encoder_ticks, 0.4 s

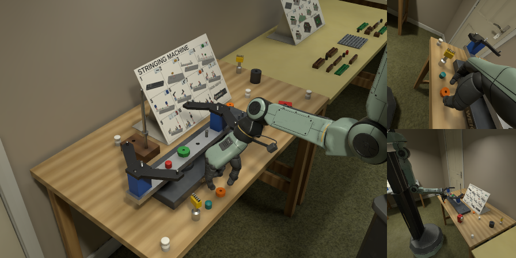R joints -20 -6 85 37 -69 -80, 366 232 52, 0 -1 -100, 1 100 -1, 23, tips 19 27 148, 20 85 150, 8 53 89, -13 48 79. Torso joints 839. Base. Camera -418 601 895, 76 -27 -59, -33 -94 1
1822,1982,3010,2468,1264,1132,23,19,27,148,20,85,150,8,53,89,-13,48,79,839,0,0,2048

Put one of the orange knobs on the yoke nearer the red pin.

1824,1992,2954,2480,1301,1100,25,19,25,148,20,87,149,8,52,89,-13,48,80,839,0,0,2048
